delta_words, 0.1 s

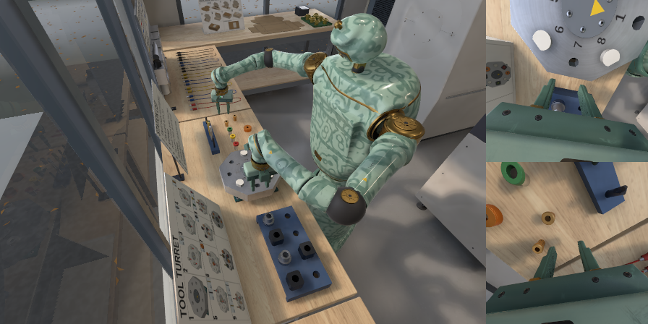R -128 763 1115, -1 100 0, -100 -1 7, 42. L 44 698 538, -1 100 1, 96 0 29, 45. Base. Camera 1621, -2 73 69, 100 3 0

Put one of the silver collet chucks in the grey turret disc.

R right 0 tipaway 0 L right 16 down 2 near 57 tipaway 0 B500500500
